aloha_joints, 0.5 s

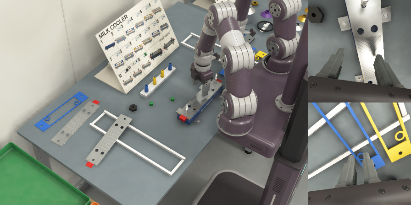R joints 21 14 39 120 2 7 -88, 298 -280 61, 0 1 -100, -91 42 0, 18. L joints -40 23 31 106 0 19 106, 318 -27 68, 0 0 -100, -91 41 0, 64. Torso joints 754. Base. Camera -289 1214 1445, 38 -56 -73, -83 -56 0
[-0.697, 0.410, 0.546, 1.849, -0.006, 0.337, 1.848, 0.69, 0.365, 0.240, 0.683, 2.092, 0.032, 0.127, -1.538, 0.19, 0.754, 0.000, 0.000, 0.000]

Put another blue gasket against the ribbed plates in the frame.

[-0.698, 0.411, 0.546, 1.847, -0.007, 0.338, 1.849, 0.69, 0.368, 0.241, 0.683, 2.091, 0.032, 0.128, -1.541, 0.19, 0.754, 0.037, 0.077, -0.291]
